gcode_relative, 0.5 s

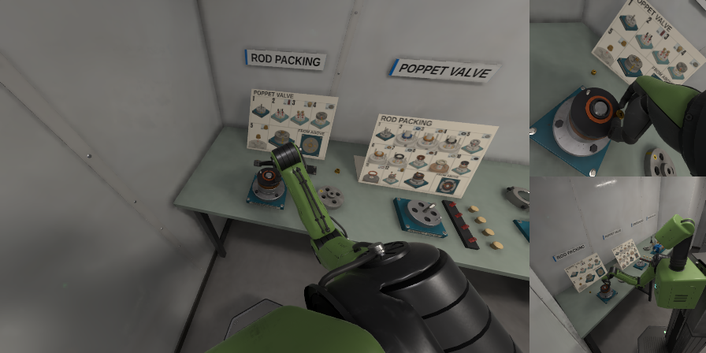R 524 -290 108, 0 0 -100, 86 -52 0, 12, tips 18 28 106, 17 65 107, 7 44 73, -10 40 65. Base. Head -26 49. Camera 120 -35 638, 59 -29 -75, -44 -90 0

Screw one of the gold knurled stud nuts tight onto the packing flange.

G91 G1 X-0.3 Y-0.7 Z-0.5 A0.0 B0.0 C-0.3 S6.9
M100 (thumb) 0.5 1.5 0.3
M100 (index) 0.8 -6.0 0.5
M100 (middle) 0.0 -1.1 1.7
